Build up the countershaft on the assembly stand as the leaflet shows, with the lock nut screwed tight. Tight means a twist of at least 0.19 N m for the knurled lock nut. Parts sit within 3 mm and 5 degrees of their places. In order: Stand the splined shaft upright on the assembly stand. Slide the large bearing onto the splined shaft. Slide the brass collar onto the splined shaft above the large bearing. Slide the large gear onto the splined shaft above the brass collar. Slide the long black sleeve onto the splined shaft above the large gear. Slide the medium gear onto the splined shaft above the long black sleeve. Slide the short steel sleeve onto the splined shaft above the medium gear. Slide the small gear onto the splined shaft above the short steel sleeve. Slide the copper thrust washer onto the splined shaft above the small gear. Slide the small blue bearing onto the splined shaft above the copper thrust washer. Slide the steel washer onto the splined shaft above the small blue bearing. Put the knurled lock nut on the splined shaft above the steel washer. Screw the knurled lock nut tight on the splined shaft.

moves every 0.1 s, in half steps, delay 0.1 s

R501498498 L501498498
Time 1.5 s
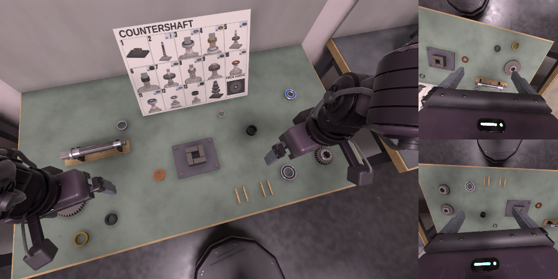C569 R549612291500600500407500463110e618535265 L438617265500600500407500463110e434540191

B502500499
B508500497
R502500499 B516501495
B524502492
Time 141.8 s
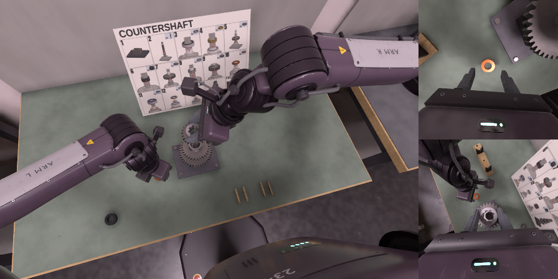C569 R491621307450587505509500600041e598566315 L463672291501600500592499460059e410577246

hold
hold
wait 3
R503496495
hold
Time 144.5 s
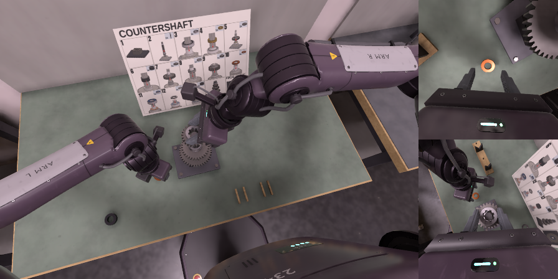C569 R491625307450587505509500600041e598569315 L463672291501600500592499460059e410577246

R504518499
R502514499
R502510499
hold
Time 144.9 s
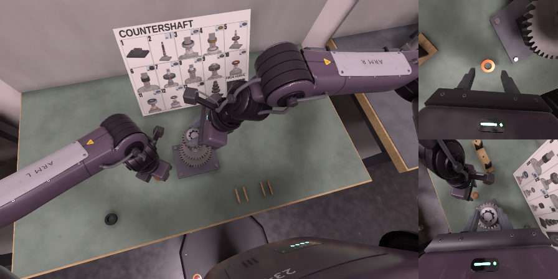C569 R491630307449586504509501600041e599571315 L463672291501600500592499460059e410577246

hold
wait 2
R503498497
hold
R503502497502502499500
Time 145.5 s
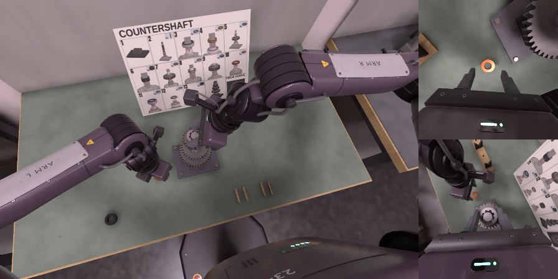C569 R491630307449586504509501600041e599572315 L463672291501600500592499460059e411577246

R503504497
R503504497
R503504497
R503504497
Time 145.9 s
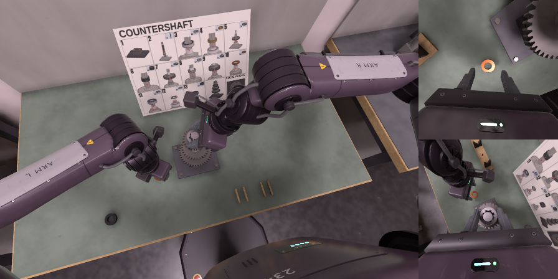C569 R491632307450586505510500599041e599572315 L463672291501600500592499460059e410577246

R503504497
R503504497
R503504497
R502502499
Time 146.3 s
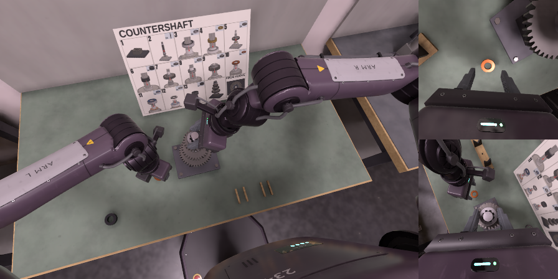C569 R491633307450586505510500599041e599573315 L463672291501600500592499460059e410577246

R502500499
R502500499
hold
hold
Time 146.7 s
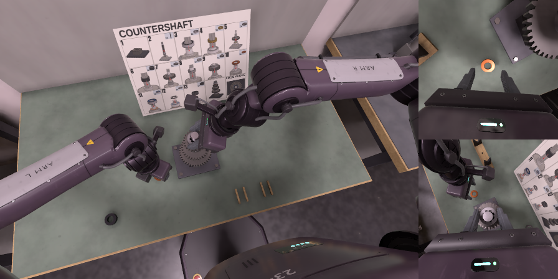C569 R491634307450586505510500600041e599574315 L463672291501600500592499460059e410577246

hold
R502498499
R501500498
R501504498
R501506498
R501508498
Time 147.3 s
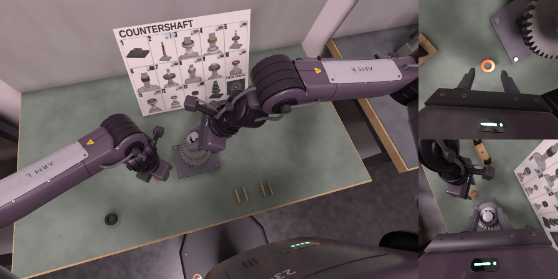C569 R491635307450586505510500599041e599574315 L463672291501600500592499460059e411577246

R501508498
R501506498
R501504498
R501504498
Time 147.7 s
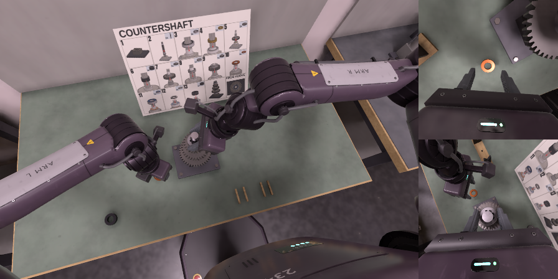C569 R491637307450586505510500599041e599575315 L463672291501600500592499460059e411577246

R501502498
R502500499
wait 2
R501500498
R502502499
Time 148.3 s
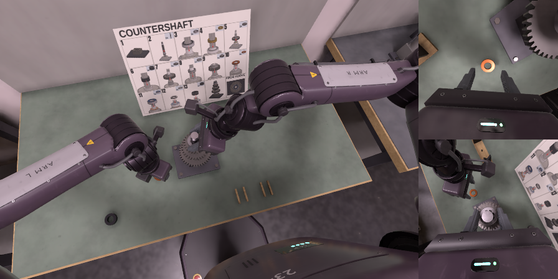C569 R491638307450586505510500600041e599576315 L463672291501600500592499460059e411577246

R504504499
R504506499
R501508498
hold
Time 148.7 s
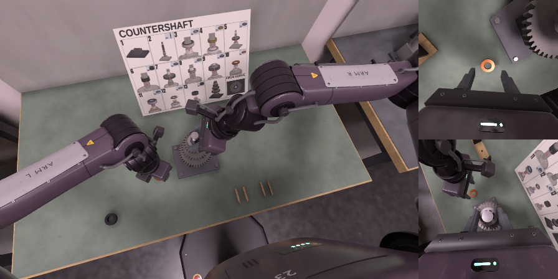C569 R491638307449586505510500600041e600576315 L463672291501600500592500460059e411577246

hold
R502504499
R502502499500500500519
hold
L502498499
hold
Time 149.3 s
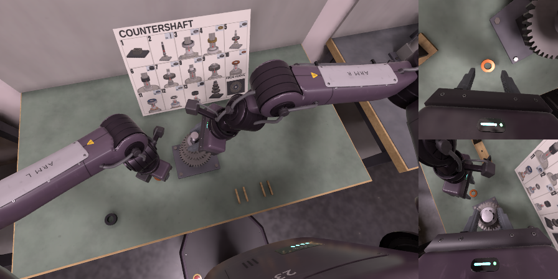C569 R491638307449586505510500599055e600576315 L463672291501600500592499460059e411577246

hold
hold
R513496496 L501502498
R527494494 L501508498
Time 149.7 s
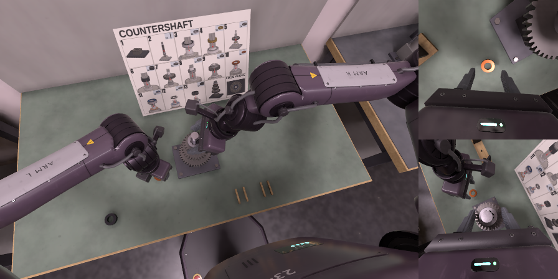C569 R492638307449586505510500600060e601576314 L463672291501600500592499460059e411577246

R543492496 L502514499
R553490497500500500505 L500518500501500502503
R559492502500498500500 L502520499
R558496506e558490479 L502520501500500500497
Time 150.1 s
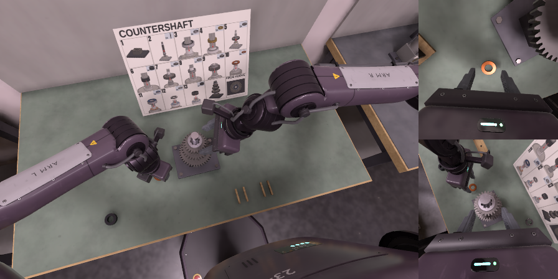C569 R503637307449586505509500600060e612575311 L462676291500600500592500460060e411579246

R560500514500496500500 L502520501
R557502519500496500500 L502520499
R546504516499496498500 L501516498
R532502510 L501510498
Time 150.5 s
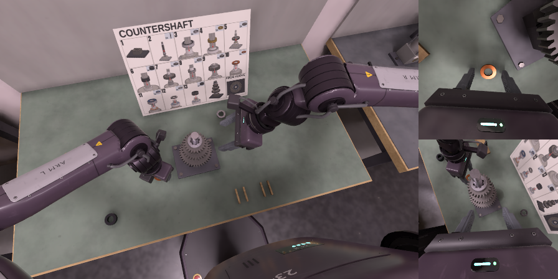C569 R515637311449586504507500600065e624574306 L463681291500600500592500460056e412581247

R516500506500498500500
R504500501500500500504
R499500498500500500500
hold
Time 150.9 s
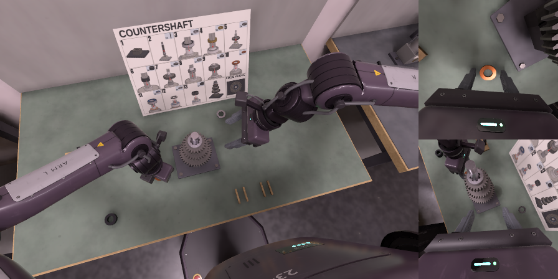C569 R516637312449586503506500600065e626574305 L463681291500600500592500460056e412581247

R501498498
R501498498500500500497
hold
hold
hold
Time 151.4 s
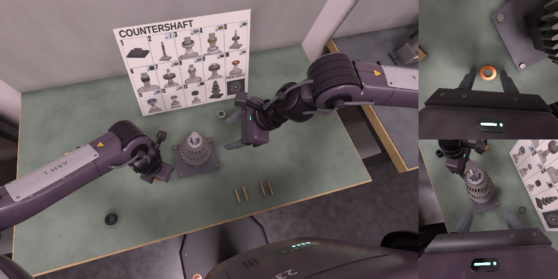C569 R517637312449586503506500600069e626574305 L463681291500600500592500460056e412581247

hold
hold
hold
R515506510500504500500 L499500498
R533512522500508500500 L499502498501498502503
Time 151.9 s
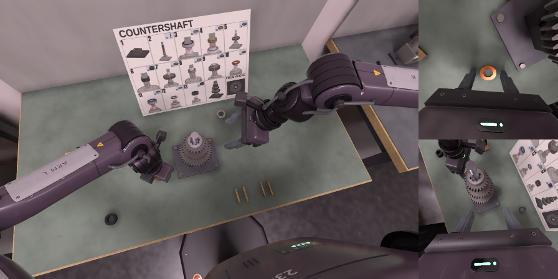C569 R518638313449586503507500600066e627574304 L463681291500600500592500460056e412581247

R548518536500514500500 L499502496
R557522546500518500500 L501502496500500500496
R567524552500518500500
R571526552500518500500 L499502498
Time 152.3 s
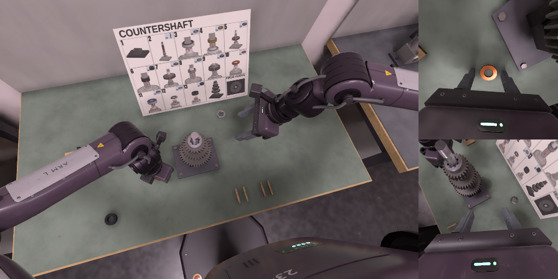C569 R530643323450586509519500598066e636575297 L462682291500600500592500461059e412581247

R571524550500520500500 L499502498
R569522551502520499500 L501502498
R569522551502518499500
R569524551500518500500
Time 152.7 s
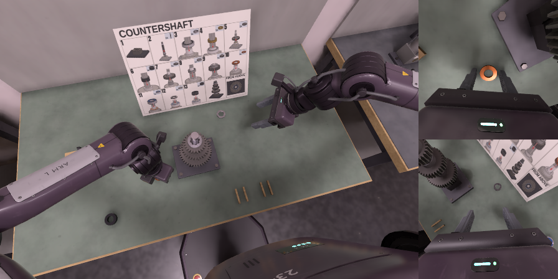C569 R545648335452586517533500594066e644576289 L462682291500600500592500461052e412582247

R568524555500518500500
R567524558500518500504
R562526557500518500500
R558530556500518500500
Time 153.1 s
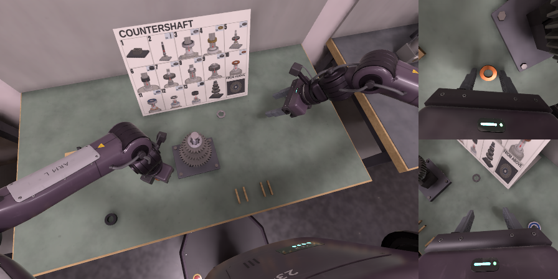C569 R560654348455586523546501589066e647576285 L463682291500600500592500461052e412582247

R556530557502518499500e497500505
R557528554501518498500 Le502496506
R559524554500518500500
R559528552500518500500 L499500498
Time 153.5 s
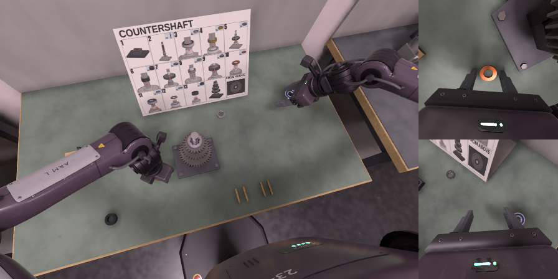C569 R573661361459586528557501582070e646577285 L463682291500600500592500461052e412581248

R557528554502518499500
R555528553502516499500
R546524545500514500500
R532518530499510498500
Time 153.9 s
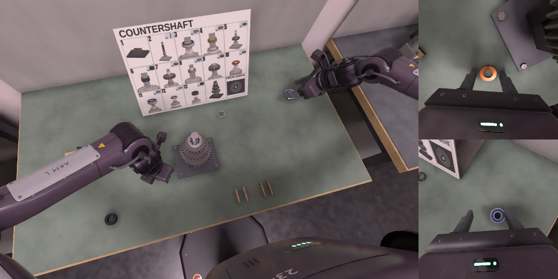C569 R585668373462586533567501574070e644579288 L463682291500600500592500461052e412581248

R517506514
R504500501502502499500
hold
hold
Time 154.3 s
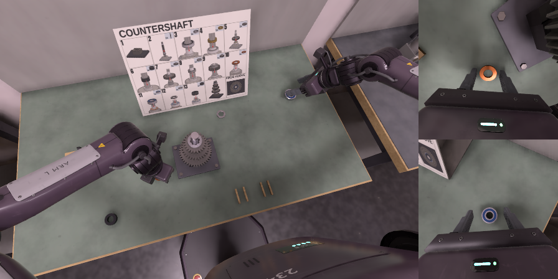C569 R587669375464586535569500573070e644579288 L463682291500600500592500461052e412581248

hold
hold
R498496499
R495496497
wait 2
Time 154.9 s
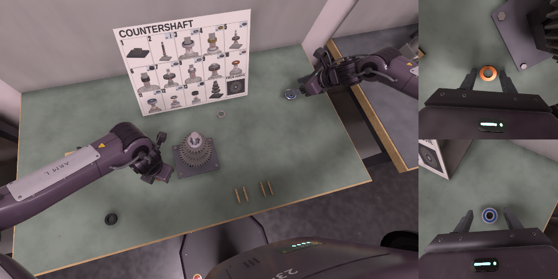C569 R587669375464586535569500573070e644579288 L463682291500600500592500461052e412581248

R499498498
hold
L499500498500500500460
L499500498500500500460
L499500498502500499460
hold
L497500497501500502460
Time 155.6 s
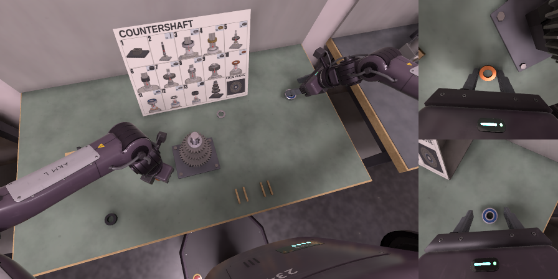C569 R587669375464586535569500573070e644579288 L463682291501600501592500461039e412581247

L499500496501500502490
L499502498500500500490
L499502498500500500490
hold
hold
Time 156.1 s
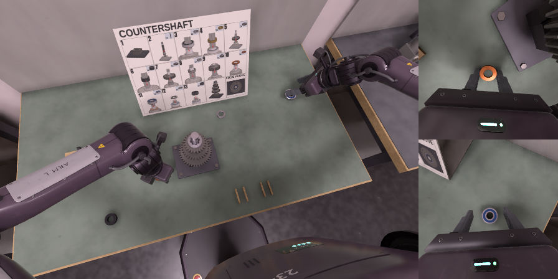C569 R587669375464586535569500573070e644579288 L463682291500600501592500461039e412581247

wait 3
L499496498
L499488498
L500468500
L500446500
L499428496
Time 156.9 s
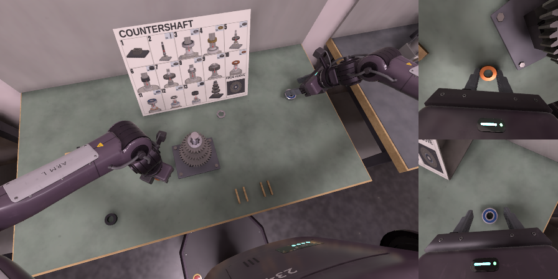C569 R587669375464587535569500573070e644579288 L463678291500600501592501461039e411578246

L500418494e496444501
Re495500506 L504414499500502500500e503422510
L510412505e510416514
L519414507498504501500e518416518
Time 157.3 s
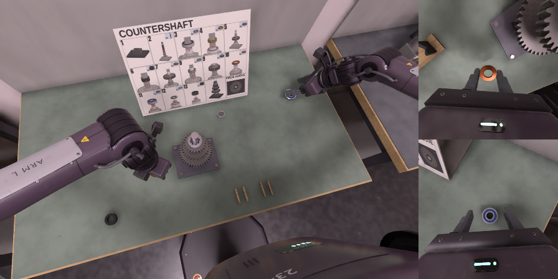C569 R587668375464586535569500573070e644579288 L463659291500600501592501460039e411563246

L523416508498506501500e523414516
L526416511499506498500e529414515
L529416515499506498500e531428512
L532422518500506500500e535434515
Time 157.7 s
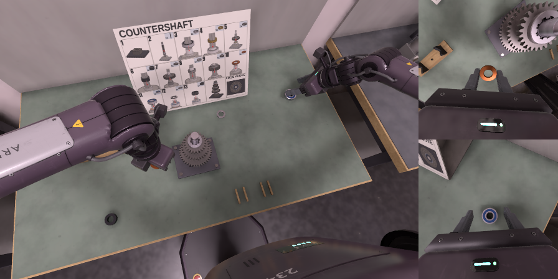C569 R587668375464586535569500573070e644579288 L469640294500600501590500456039e416545249

L535428519500504500500e540440516
L538438518500504500500e544442514
L542452517
L547470520499502498500e542474530
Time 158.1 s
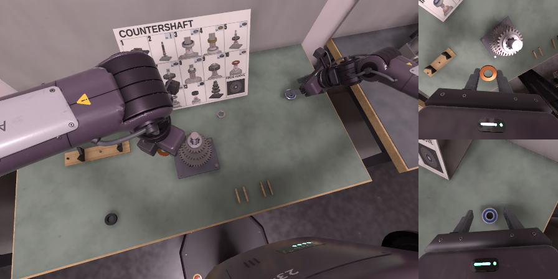C569 R587669375464586535569500573070e644579288 L477626299500600501588501453039e425533252

L550484521
L550492521
L550498521
L544504516
